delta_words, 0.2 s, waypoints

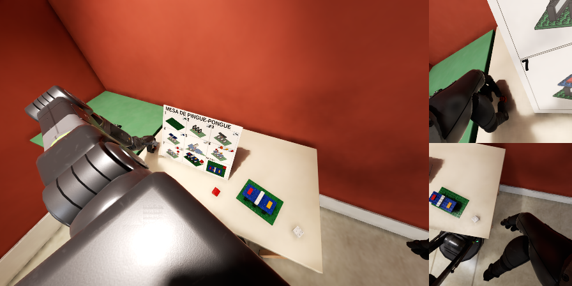R 472 403 -24, -59 77 -25, 47 57 67, 96, tips 15 -12 123, 21 106 124, 4 106 125, -13 107 122, -28 104 102. L -371 720 517, 4 100 4, 4 4 -100, 3, tips 18 -33 106, 18 -58 108, 7 -44 64, -10 -41 58, -21 -41 52. Base. Head 40 52. Camera 724, 0 79 62, 100 0 0

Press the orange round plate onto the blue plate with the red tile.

R right 0 tipaway 0 L up 7 close 3t500494497i501506497m500499499r499500499l500499500 B500500500
